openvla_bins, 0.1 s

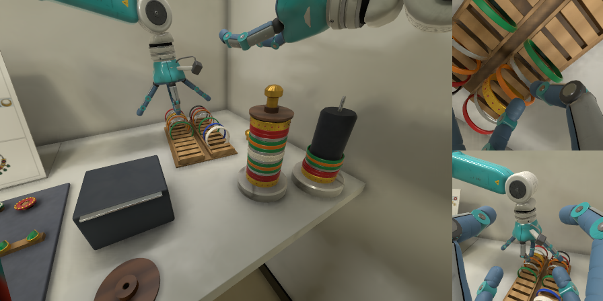R 24 -206 255, -73 -36 59, 49 34 81, 78, tips 0 -46 123, 46 0 123, 0 46 123, -45 0 123. L -140 -118 501, 8 83 55, 40 48 -78, 12, tips 0 12 123, 96 0 109, 0 -13 123, -96 0 108. Base. Head 34 31. Camera 1064, 0 -85 -52

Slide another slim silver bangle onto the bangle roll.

128 128 128 128 128 128 158 128 128 128 128 128 128 128 128 128 128 128 128 128 128 128 128 128 128 24 128 128 128 128 128 128 128 128 128 128 128 128 128 128 128 128 128
